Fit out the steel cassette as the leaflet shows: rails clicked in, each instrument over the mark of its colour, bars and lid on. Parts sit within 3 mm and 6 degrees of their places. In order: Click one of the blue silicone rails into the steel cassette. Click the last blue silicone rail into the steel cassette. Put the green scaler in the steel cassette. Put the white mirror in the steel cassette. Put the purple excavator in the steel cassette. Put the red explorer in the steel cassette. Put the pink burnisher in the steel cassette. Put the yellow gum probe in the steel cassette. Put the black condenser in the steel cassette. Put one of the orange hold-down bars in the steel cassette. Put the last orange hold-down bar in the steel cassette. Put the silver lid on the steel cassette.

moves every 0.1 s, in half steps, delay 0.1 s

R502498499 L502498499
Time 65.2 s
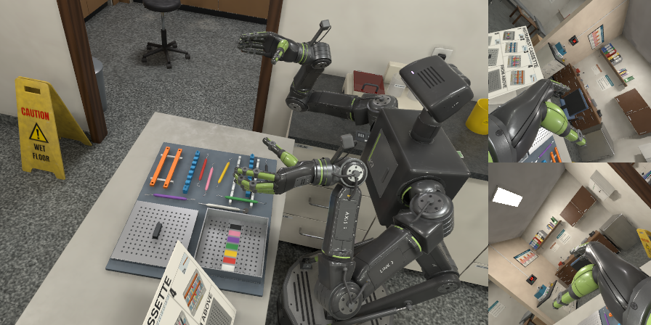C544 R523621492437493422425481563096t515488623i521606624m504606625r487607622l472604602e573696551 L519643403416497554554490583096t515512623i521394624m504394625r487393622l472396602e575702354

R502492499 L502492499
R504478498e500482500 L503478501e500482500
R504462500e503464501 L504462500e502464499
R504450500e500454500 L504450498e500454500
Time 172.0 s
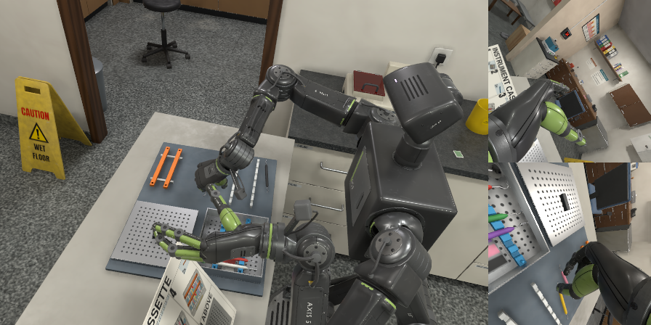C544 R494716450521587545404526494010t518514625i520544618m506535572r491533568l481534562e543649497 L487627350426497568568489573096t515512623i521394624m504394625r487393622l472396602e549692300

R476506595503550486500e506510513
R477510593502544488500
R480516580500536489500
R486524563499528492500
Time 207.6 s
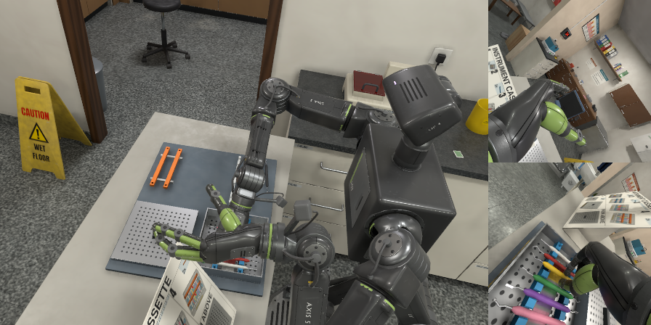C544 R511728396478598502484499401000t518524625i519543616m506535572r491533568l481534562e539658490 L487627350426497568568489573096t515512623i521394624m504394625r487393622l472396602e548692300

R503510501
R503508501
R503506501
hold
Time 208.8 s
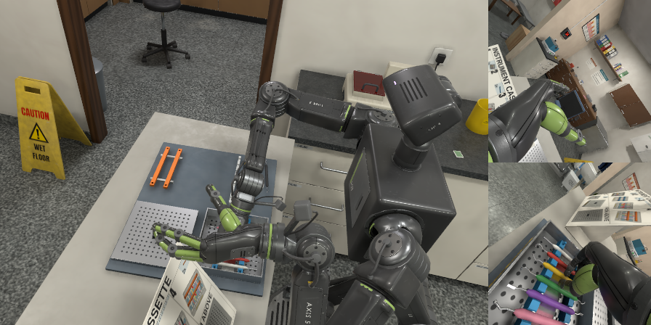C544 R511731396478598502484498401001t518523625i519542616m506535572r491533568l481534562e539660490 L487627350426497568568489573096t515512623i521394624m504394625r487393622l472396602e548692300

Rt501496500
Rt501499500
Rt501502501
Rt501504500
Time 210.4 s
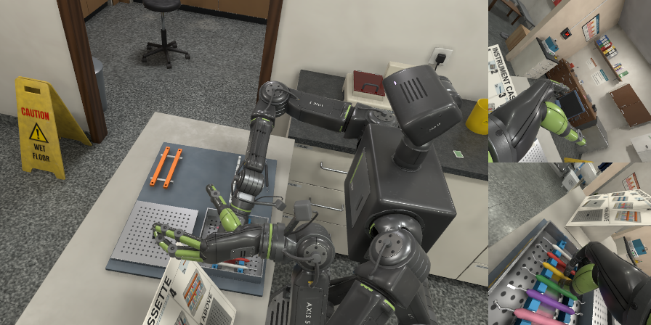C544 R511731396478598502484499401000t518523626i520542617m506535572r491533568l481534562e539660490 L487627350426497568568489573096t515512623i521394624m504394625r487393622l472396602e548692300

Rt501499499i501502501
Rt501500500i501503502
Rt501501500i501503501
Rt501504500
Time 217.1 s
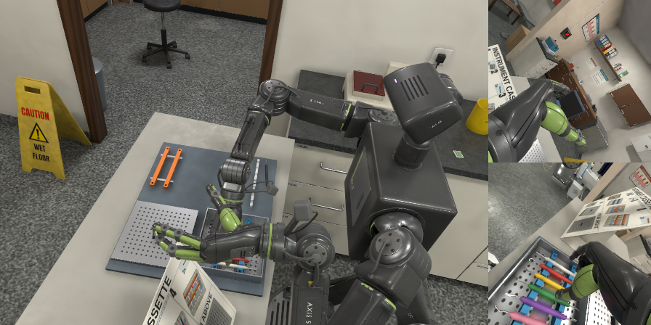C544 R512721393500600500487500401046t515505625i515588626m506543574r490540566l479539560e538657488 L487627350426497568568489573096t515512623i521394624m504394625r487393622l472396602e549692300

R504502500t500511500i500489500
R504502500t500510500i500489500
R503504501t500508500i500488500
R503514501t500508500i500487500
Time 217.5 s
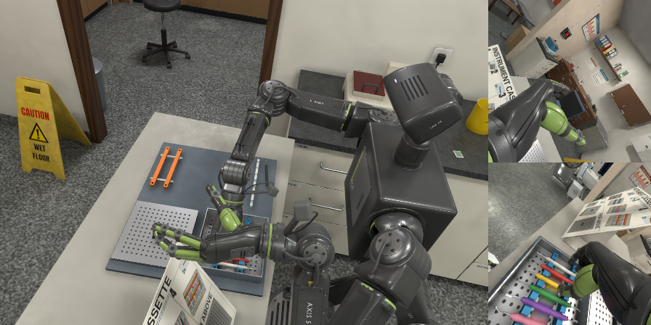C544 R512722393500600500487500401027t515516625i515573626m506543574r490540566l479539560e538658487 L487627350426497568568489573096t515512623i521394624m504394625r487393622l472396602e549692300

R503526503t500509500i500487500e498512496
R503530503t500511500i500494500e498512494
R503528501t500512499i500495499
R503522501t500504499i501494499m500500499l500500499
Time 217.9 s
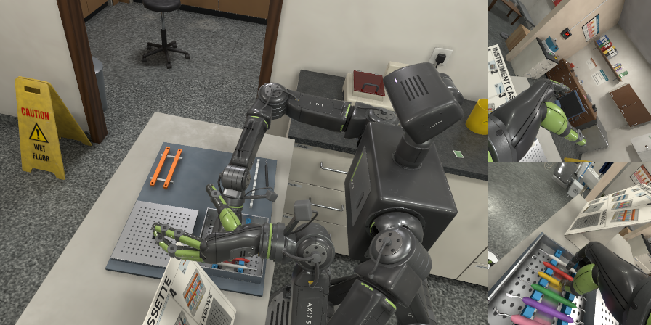C544 R512728393500600500487500401008t515529625i515562626m506543574r490540566l479539560e538660487 L487627350426497568568489573096t515512623i521394624m504394625r487393622l472396602e549692300

R503514503t500503500i500498500m500501500l500501500
R502506504t500501499i500498499
Rt500505499i501494498m500500498r500500498l500500498
Rt500507498i501492497m500500497r500500497l501500497
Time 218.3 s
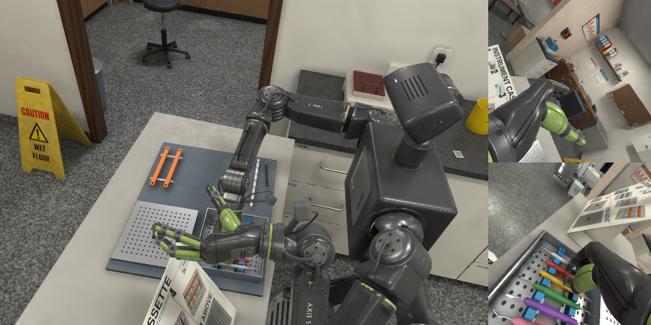C544 R512730393500600500487500401001t516535623i516557624m506544574r490540565l478539559e538662486 L487627350426497568568489573096t515512623i521394624m504394625r487393622l472396602e549692300

Rt500505499i501494498m500500497r500500497
Rt500502500i501496499m500500497r500500497l501501497
Rm500500497r500500497
Rm500500497l500500498
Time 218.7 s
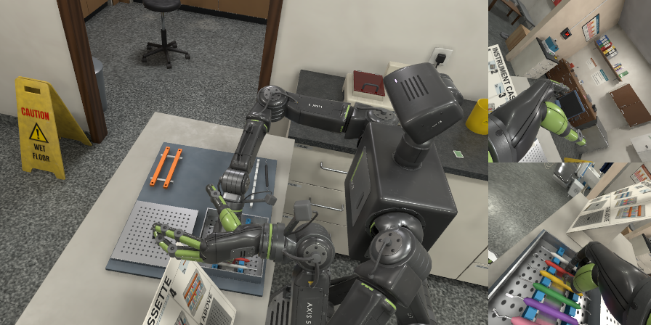C544 R512730393500600500487500401000t516537623i517555624m506544570r490540561l479540555e538662487 L487627350426497568568489573096t515512623i521394624m504394625r487393622l472396602e549692300

Rt500503499i500495499m500500497r500501498l500501498
hold
hold
R501500502
R499500503r500501500
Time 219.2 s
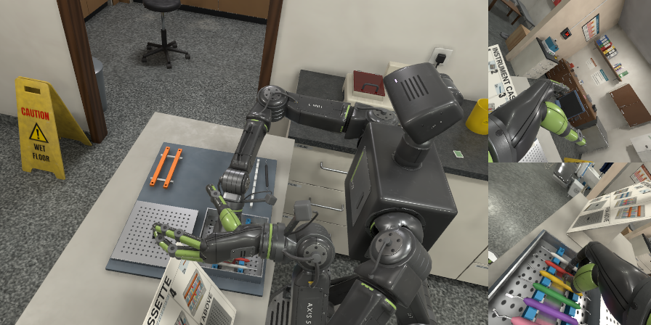C544 R512730393500600500487500401000t516537623i516555625m506544567r490541559l479541553e538662486 L487627350426497568568489573096t515512623i521394624m504394625r487393622l472396602e549692300

R499500503
hold
hold
hold
R499498503
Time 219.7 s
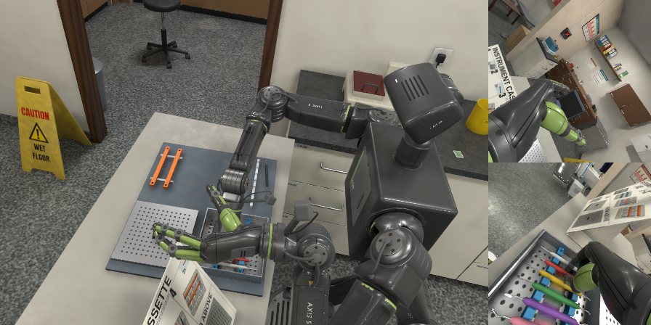C544 R512730393500600500487500401000t516537623i516555625m506544567r490542559l479541553e538662486 L487627350426497568568489573096t515512623i521394624m504394625r487393622l472396602e549692300

hold
Ri501495498
Rt500503499
hold
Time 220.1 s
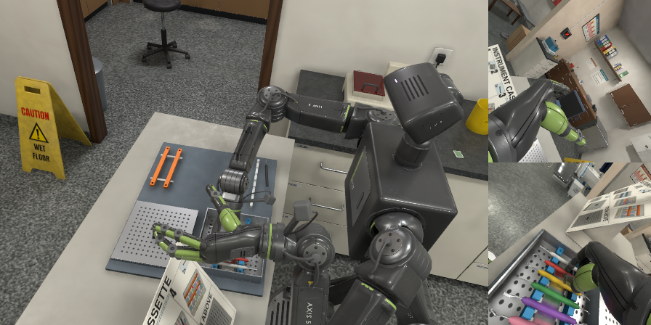C544 R511730393500600500487500401000t516537623i517554624m506544567r490542559l479541553e538662486 L487627350426497568568489573096t515512623i521394624m504394625r487393622l472396602e549692300

hold
Rt500502500i500498500
R501496502t500500501i499500500
Rt500498500i500502500
Rt500498500
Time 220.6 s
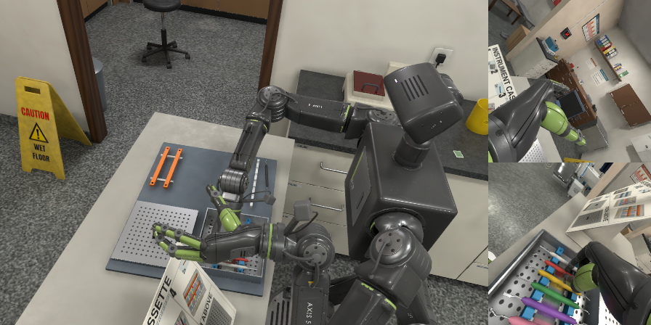C544 R511730393500600500487500401000t516536624i516555625m506544567r490542559l479541553e538662486 L487627350426497568568489573096t515512623i521394624m504394625r487393622l472396602e549692300

hold
Ri500501500
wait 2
R503496501t500499500i499503500m500500502r500500502l500500502
R503494501t500498501i499504501m500501503r500500503l500500503
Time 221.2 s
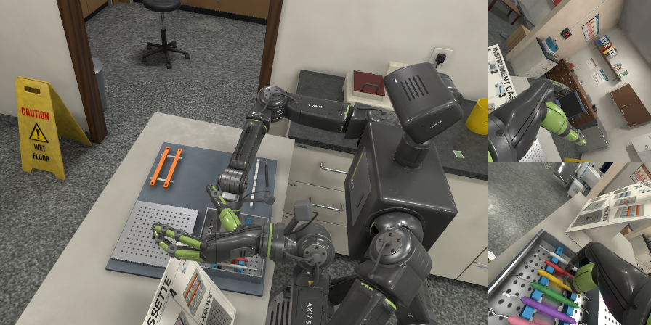C544 R511730393500600500487500401001t516534624i516557624m506544567r490542560l479541554e538662486 L487627350426497568568489573096t515512623i521394624m504394625r487393622l472396602e549692300

R503484501i499504501m500501504r500500503
R503470503t500498501m500500502
R505458507500496500500t500499500m500500502r500500502l500500502
R508446514502492499500i500501500m500500502
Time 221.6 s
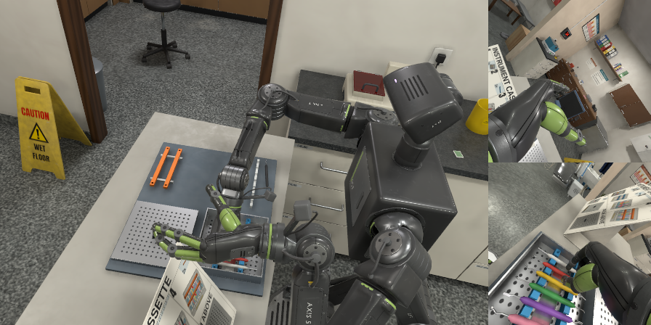C544 R511724394500600500488500401006t515532625i516561625m506545571r490542563l478541557e538659487 L487627350426497568568489573096t515512623i521394624m504394625r487393622l472396602e549692300

R519448538504482500500r500500502e509476526
R530464570509468500500m500500502r500499501l500499501e519484544
R539480590513458501500r500499501e524492555
R544492596515452500500m500499501r500499501e525502552
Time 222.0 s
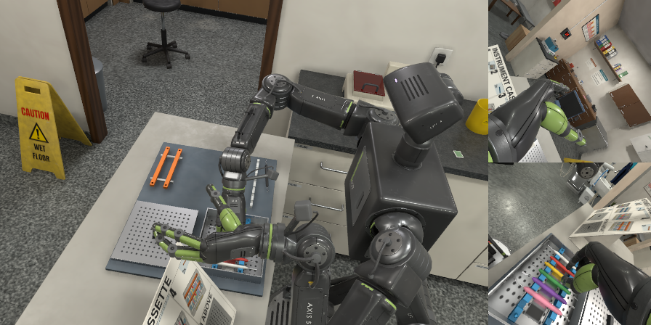C544 R517717407499600507509507401006t515532624i516562625m506545573r490541565l478540558e542656496 L487627350427497568568489573096t515512623i521394624m504394625r487393622l472396602e548692300

R541492595514448503500m500499501e524496546
R542500593514446503500l501499501
R541496589515446504500
R540500587516446506500
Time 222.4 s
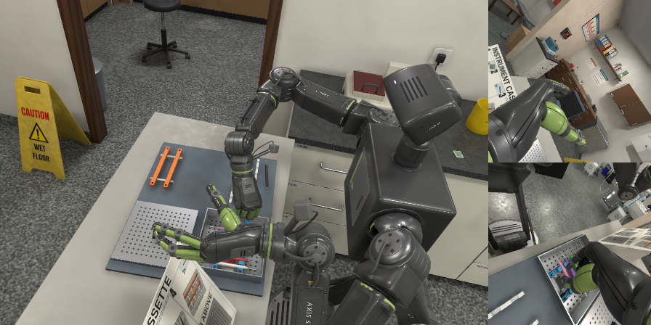C544 R524716425492599514542516411006t515532624i516562625m506544574r490540566l479539559e546655505 L487627350426497568568489573096t515512623i521394624m504394625r487393622l472396602e548692300

R540500587515446509500e527490536
R542500586513448510500e534484542
R541500589511448510500
R542502591511448510500
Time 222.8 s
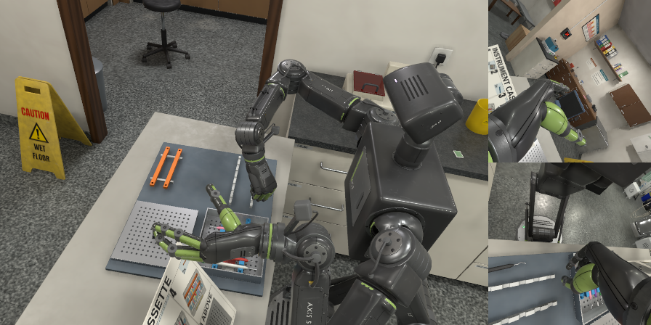C544 R533716446476596517574529440006t515532624i516562625m506544574r490540566l479539559e555653517 L487627350426497568568489573096t515512623i521394624m504394625r487393622l472396602e549692300

R542502593510448513500
R544504596508448514500
R544508596507450512500e581498561
R542514591505456511500
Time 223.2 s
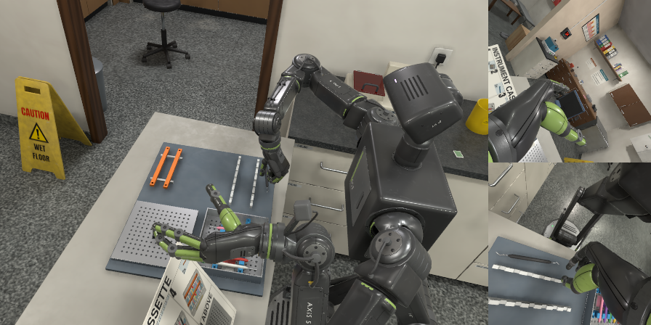C544 R541717466461591511588540473006t515532624i516562625m506544574r490540566l479539559e571653529 L487627350426497568568490573096t515512623i521394624m504394625r487393622l472396602e549692300

R533524575504464509500
R525534557503472507500
R518534536502484504500
R511528521501492502500
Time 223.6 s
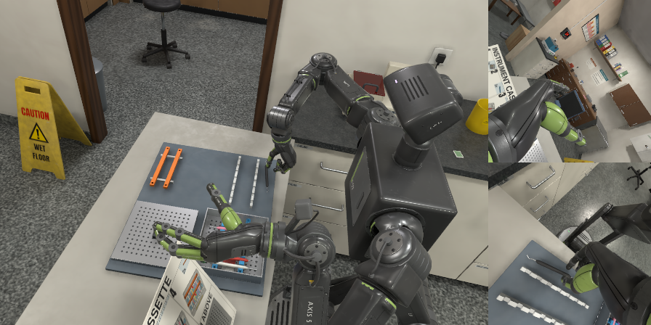C544 R546723479454589503589546493006t515532624i516562625m506544574r490540566l479539559e585657537 L487627350426497568568490573096t515512623i521394624m504394625r487393622l472396602e548692300

R507518510
hold
R503500501
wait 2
Rt504492501i502495499m499498500r500498499l501499500
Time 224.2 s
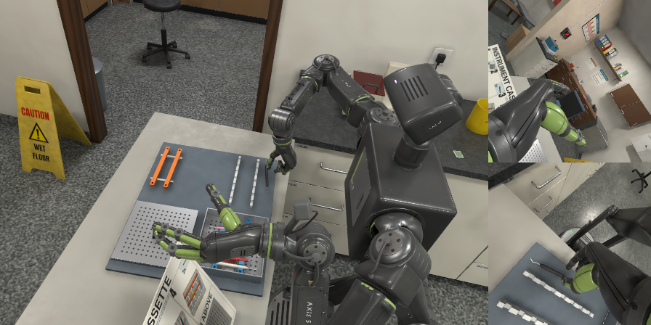C544 R547725481454589502589546494006t515532624i516562625m506544574r490540566l479539559e587658538 L487627350426497568568489573096t515512623i521394624m504394625r487393622l472396602e548692300

hold
Rt503492501i501495499m499498500l501499500
Rt500493500i501495498m500498500r500498499l501498500
Rt500493500i501495498
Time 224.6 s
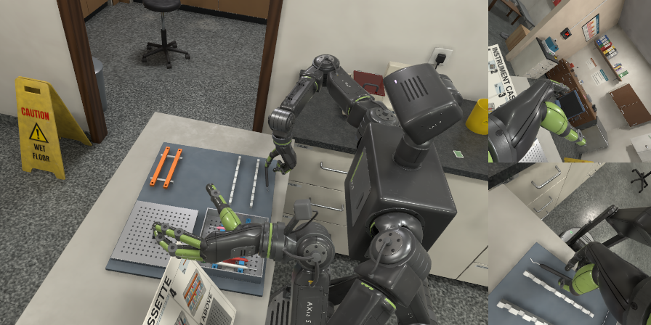C544 R547725481454589503589546494011t519522625i518556624m505541574r491538565l480537559e587658538 L487627350426497568568489573096t515512623i521394624m504394625r487393622l472396602e548692300

Rt500493500i501495499m500498499r500498499
Rt500493499i501495498m500498499r500498499l501499500
Ri501495498m500498499r500498500
Ri501496498m500498499l501499501
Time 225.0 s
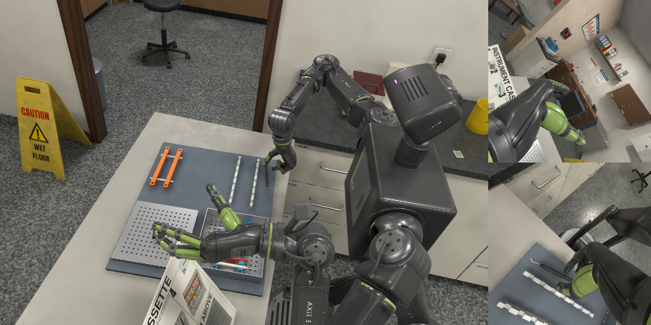C544 R547725481454589503589546494014t519514625i519549621m506539573r491535565l480536559e586658538 L487627350426497568568490573096t515512623i521394624m504394625r487393622l472396602e548692300

Ri501496498m500498499r500499501
Rm500498499r500499501
Rt500501500l501500501
Ri500498499r500499501
Rl501500501
Rr500499501
hold
Rl501499501
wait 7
R499500498
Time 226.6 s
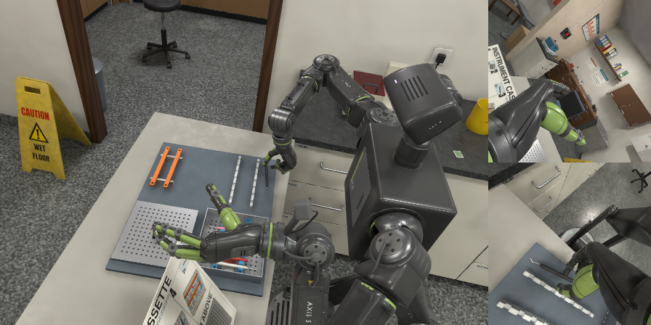C544 R547725481454589503589546494011t519514624i520544619m506536572r491533567l481534562e587658538 L487627350426497568568489573096t515512623i521394624m504394625r487393622l472396602e548692300

hold
R502498499
hold
hold
R503512501i500500499
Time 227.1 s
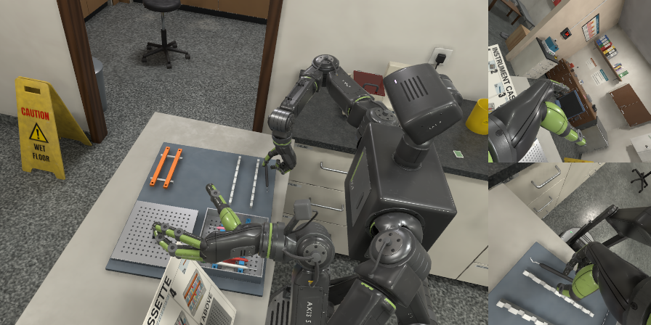C544 R547726480454589503589546494011t519514624i520544619m506536572r491533567l481534562e586658537 L487627350426497568568489573096t515512623i521394624m504394625r487393622l472396602e548692300

R503528501
R500538500i500500499
R501538502503498501500i500499499
R503532501i500498498
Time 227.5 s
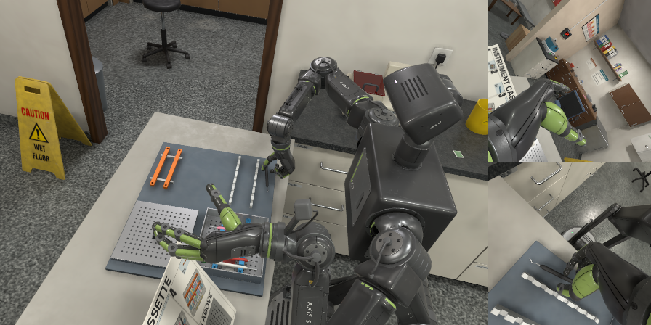C544 R546733481454589503589546495010t519514624i520543617m506536572r491533567l481534562e585661537 L487627350426497568568489573096t515512623i521394624m504394625r487393622l472396602e548692300

R504522498
R504510498e498498501
Rt500499500
hold
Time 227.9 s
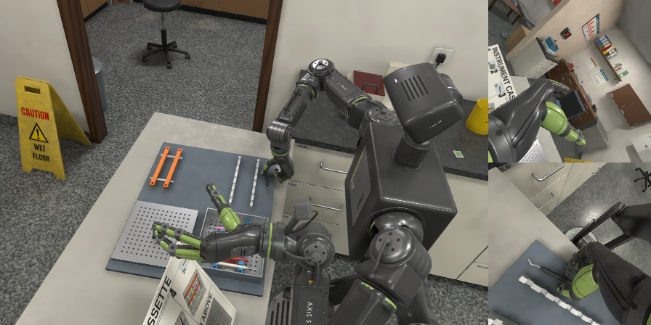C544 R547736480454589503588546495010t519514624i520541616m506536572r491533567l481534562e584662537 L487626350426497568568489573096t515512623i521394624m504394625r487393622l472396602e549692300

hold
R500500500
R500502500
hold
hold
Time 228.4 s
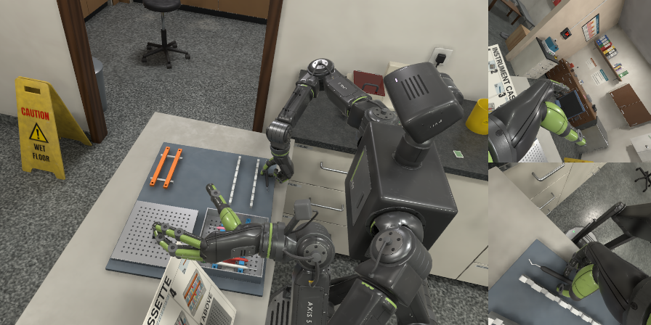C544 R546737480454589503588546495010t519513624i520541615m506536572r491533567l481534562e584662537 L487627350426497568568489573096t515512623i521394624m504394625r487393622l472396602e549692300

Rt499506500i500501501
Rt498505501
Rt498505501
Rt499506500
Rt500507500
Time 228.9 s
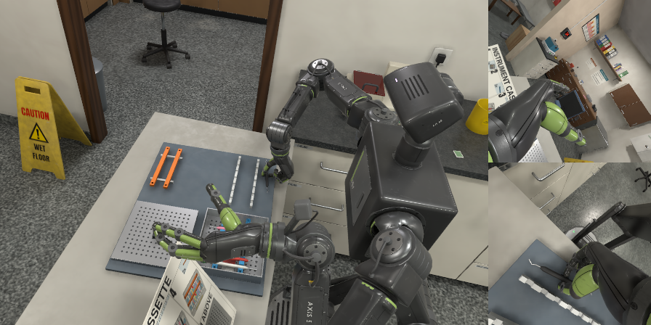C544 R546737480454589503588546495005t517519625i520541616m506536572r491533567l481534562e584662537 L487627350426497568568489573096t515512623i521394624m504394625r487393622l472396602e549692300

Rt501508500i500502501
R503500501
Rt502506499
Ri500501501
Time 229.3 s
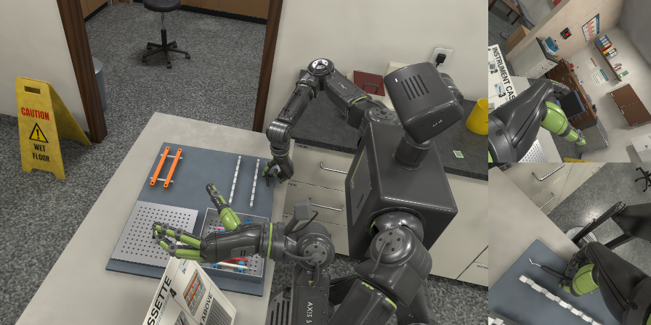C544 R546737480453588503588547495001t517522626i520542616m506536572r491533567l481534562e584662537 L487627350426497568568489573096t515512623i521394624m504394625r487393622l472396602e549692300

Rt503505500i500500501
Rt503504500
hold
R503500501t503505499i500500499
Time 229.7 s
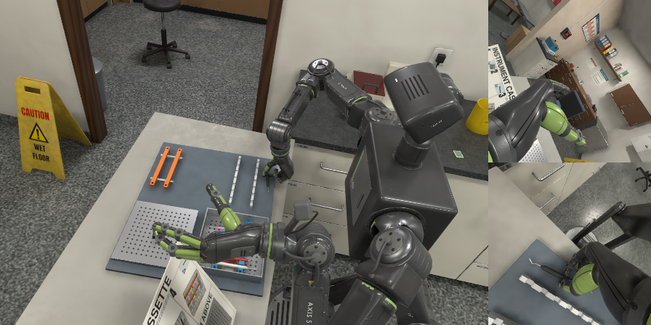C544 R546737480453588503588547495001t518522626i520541617m506536572r491533567l481534562e584662537 L487627350426497568568489573096t515512623i521394624m504394625r487393622l472396602e549692300

R503492501
R503484501
R502470499
R502460499
